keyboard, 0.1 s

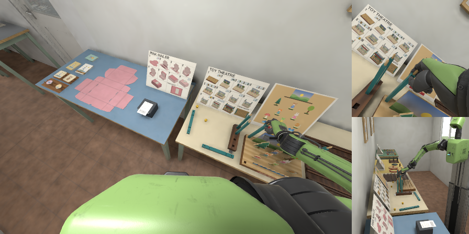R 510 614 271, 12 98 18, 42 -22 88, 13, tips 21 64 112, 21 86 126, 4 98 125, -9 33 67. Base. Camera 1620, 0 86 51, 100 0 0

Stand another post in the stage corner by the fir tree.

> f1 x13
